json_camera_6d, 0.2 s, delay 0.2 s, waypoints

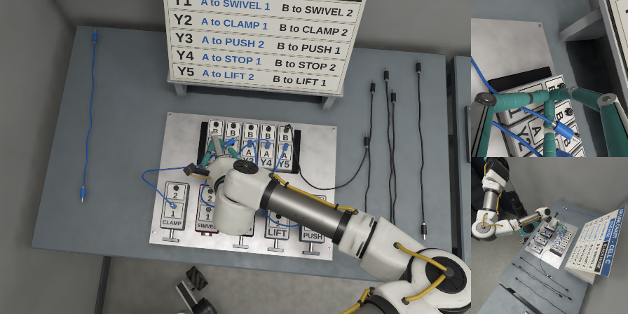R -51 -41 1045, -17 -50 85, 76 -62 -21, 0, tips 0 -6 198, 5 2 198, -5 3 198. Base. Camera 1083, -1 -24 -97
{"arm": {"position": [-0.051, -0.041, 1.045], "rotation": [-0.630, -0.608, -0.484, 0.758, -0.617, -0.211], "gripper": 0.000, "thumb": [0.000, -0.006, 0.198], "index": [0.005, 0.002, 0.198], "middle": [-0.005, 0.003, 0.198]}, "base": [0.000, 0.000, 0.000]}

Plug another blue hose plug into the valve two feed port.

{"arm": {"position": [-0.045, -0.048, 1.028], "rotation": [-0.575, -0.770, -0.277, 0.816, -0.564, -0.125], "gripper": 0.000, "thumb": [0.000, -0.002, 0.200], "index": [0.001, 0.000, 0.200], "middle": [-0.002, 0.001, 0.200]}, "base": [0.000, 0.000, 0.000]}
